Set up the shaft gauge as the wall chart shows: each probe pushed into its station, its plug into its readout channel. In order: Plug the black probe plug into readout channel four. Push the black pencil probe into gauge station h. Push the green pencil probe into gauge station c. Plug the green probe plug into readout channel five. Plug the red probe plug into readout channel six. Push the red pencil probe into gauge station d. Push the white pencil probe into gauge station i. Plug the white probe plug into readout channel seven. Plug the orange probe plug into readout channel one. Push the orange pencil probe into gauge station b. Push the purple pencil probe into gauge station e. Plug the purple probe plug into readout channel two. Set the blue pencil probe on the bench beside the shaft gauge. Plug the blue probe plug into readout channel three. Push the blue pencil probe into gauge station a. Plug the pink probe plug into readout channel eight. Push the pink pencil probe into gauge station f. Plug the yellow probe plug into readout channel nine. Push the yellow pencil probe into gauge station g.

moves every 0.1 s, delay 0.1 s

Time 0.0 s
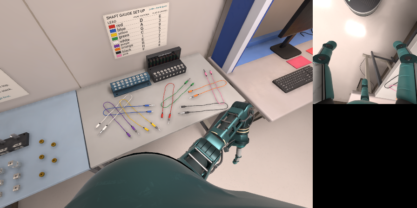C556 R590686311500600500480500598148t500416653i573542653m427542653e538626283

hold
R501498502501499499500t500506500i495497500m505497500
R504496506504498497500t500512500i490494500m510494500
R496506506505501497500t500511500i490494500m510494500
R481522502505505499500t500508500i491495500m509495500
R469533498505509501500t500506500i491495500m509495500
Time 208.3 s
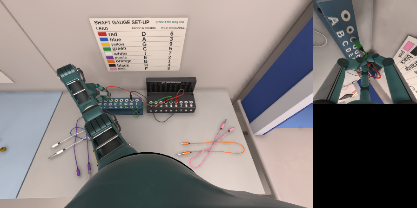C556 R431655370543575550549434557002t500498647i511507652m489507652e454612299

R500503500
R500503500
R500503500i481489489
R500504500
R500504500t500502499i482489489
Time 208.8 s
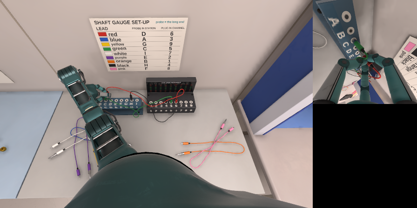C556 R431657370543575551549434556002t500498647i511506653m489507652e454613299

R500503500t500501499i482490489m517490490
R500502500i483490490
Ri484491491m516491491
R500501500t500501500
hold
hold
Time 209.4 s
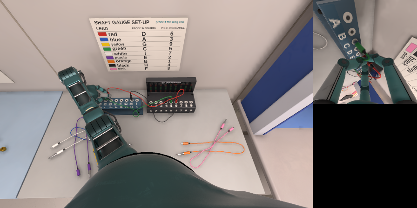C556 R431658370543575551549434556002t500498647i511507653m489507653e455613298

hold
R500502501t500499500i485492492m514492492
R500503501t500499501m514492493
R500505500i487492493m513492493
R500506500t500499501
Rm513493493
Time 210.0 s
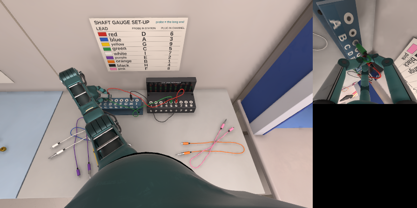C556 R431660370543575551550434556003t500498648i511507653m488507653e455613298

R501503500t500498501i488493494m511493494
Rt500497502i489494495m510494495
Rt500497502i490494495
hold
R500502500t500498501i491495495m509495496
R500501500t500495501i494497496m506497497
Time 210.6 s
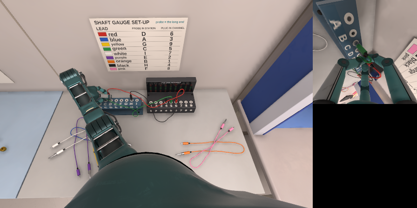C556 R431660370543575551549433556005t500495650i512507654m488507653e455613299

R500500500499500500500t500489502i501501498m499501498
R501498501496500503500t500486503i505503499m495503499
R501497502492500506500t500488502i506503499m494503499
R502496502490499508500t500491501i505503500m495503500
R503496502490500508500t500494501
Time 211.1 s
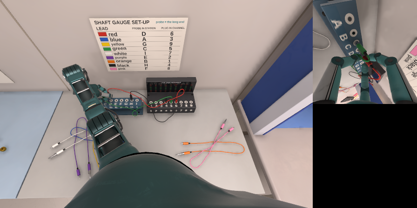C556 R431659370537582543554443562023t500480652i517510652m483510652e457610302

R503496503491500508500t500496501i501500501m499500501
R503496504491500508500
R503496504490500508500t500499500
R503496505491500508500t500501500
R503498503494500505500t500502500
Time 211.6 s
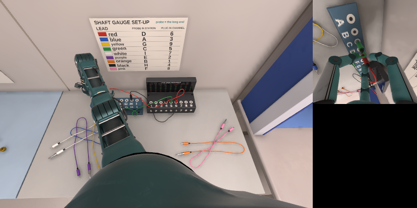C556 R433657371524593528561463570027t500476653i518511653m482511653e461603310

Rt500502500
Rt500502500
Ri500500499
Rt500502499
hold
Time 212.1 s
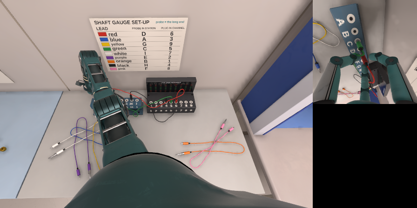C556 R433657372523594526561466571025t500479652i518510652m482511653e461602311

hold
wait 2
Rt500502500i498499500m503498499
Rt500504500i496498500m505497499
Rm505497500
Rt500504500i496498500m504498500
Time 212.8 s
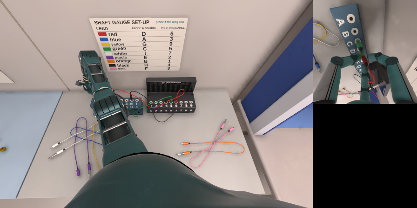C556 R433657372523594526561466571018t500483652i516509652m485509652e461602311

Rt500504500i496498500m504498500
Rt500504501m505497500
Rt500504500i496498500
Rt500506497i492496496m508495495
Rt500518490i477487485m523486484
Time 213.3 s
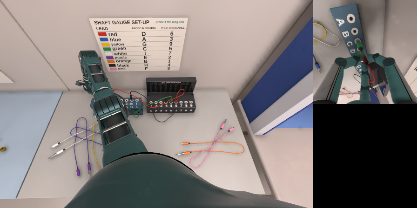C556 R433657372523594526561466571010t500487653i513507653m489507654e461602311

Rt500528481i466480471m535480470
Rt500530479i463479467m537479466
hold
hold
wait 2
R501499502
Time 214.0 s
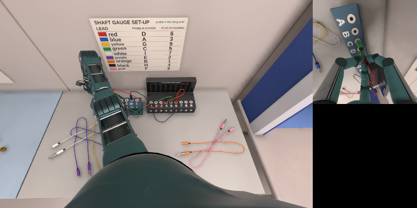C556 R433657371522594526561466571006t500490651i511506652m490505652e461602311

hold
hold
hold
R500500500
R499501499
R499504499
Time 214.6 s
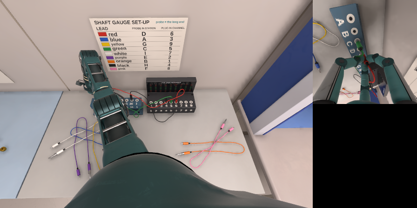C556 R433657372522594526561466571006t500490651i511506652m490505652e461601311

R500507500
R500509500
R500512500
R500514500
R500512501
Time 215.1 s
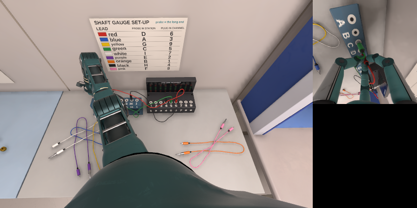C556 R432660372522594526561466571006t500490651i511506652m490506652e461602311

R501516500
R501518501
R501521501
R500517501
R501515501
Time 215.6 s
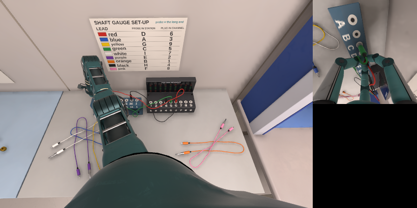C556 R432663372522594526561465571006t500490651i511506652m490506652e461602312

hold
hold
R500511501
R501507501
R501505501
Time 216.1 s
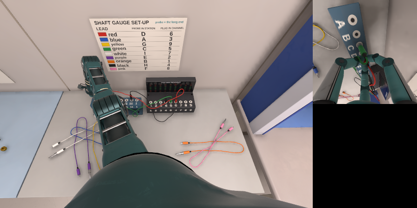C556 R432663372522594527561465571006t500490650i511506652m490506652e460602312

R500502501
R500500501
R500499501
hold
R500498501
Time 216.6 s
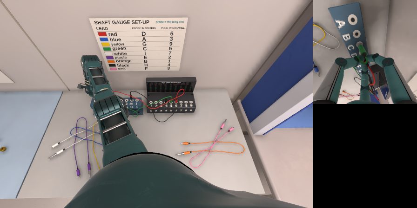C556 R433663371523594526561466571006t500490651i511506652m491505652e461602311

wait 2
R500499501t500525484i467481472m533481472
Rt500512492i481489486m518489486
Rt500496500i500500498m499501498
Rt500490501i507504500m492505500
Rt500490502i507504501m491505501
Rt500491502i507504501m492505501
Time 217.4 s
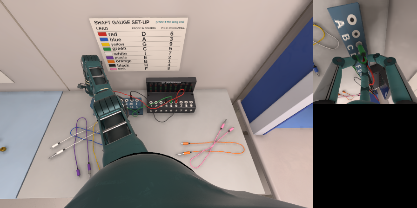C557 R433662372522594526561466571020t500481652i516509652m484509652e461602311

R500499499t500494501i503501501m497502501
R500497499
R499491498m501499500
R497484497t500500501
R497480496t500501500i499500500
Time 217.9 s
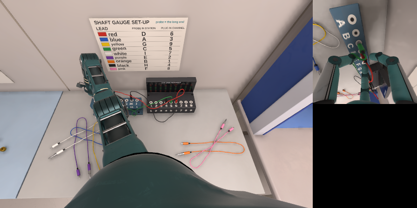C557 R432658371522594526561466571028t500476653i519511653m481511653e461602310

R497480496t500502500
R498485497t500502500
R499491499t500502500
R500496500
hold
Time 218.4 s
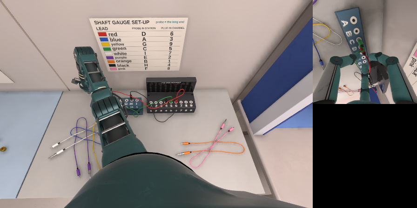C556 R431651370523594526561466571026t500478653i518511653m482511653e460602310

R500500500
hold
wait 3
R496492502501501502500t500498500i502501500m498501500
R490485502501502505500
R482486494498503508500
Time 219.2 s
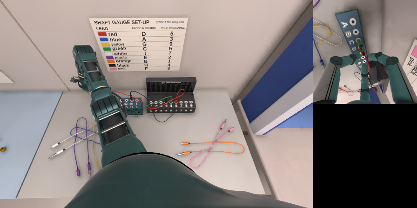C557 R429648370520594526563467570028t500477653i519511653m481511652e460601311

R476492483494503510500
R473496476490502512500
R473499473488502513500
R475502472487502512500
R476503471487501512500
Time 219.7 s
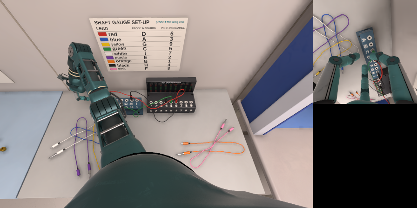C556 R415646357500600508571494570030t500477653i520512653m480512653e459603309

R478506471487502513500
R480509471487502513500
R481511472488502513500
R482513472488503513500
R482513471488503513500
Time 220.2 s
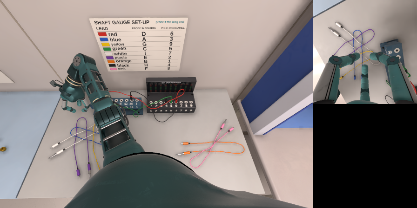C556 R403651341476596486571527565030t500477653i520512653m480512653e461612304

R481512470488503513500
R481511469488503513500
R482510469488502514500
R482509468488502514500
R482509468488503513500
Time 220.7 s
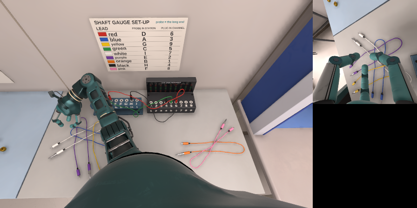C556 R392656323453582467564557552030t500477653i520512653m480512653e465623295

R484509470490503511500
R487507474491503510500
R490505479492502508500
R493504484494501506500
R495502489496501504500
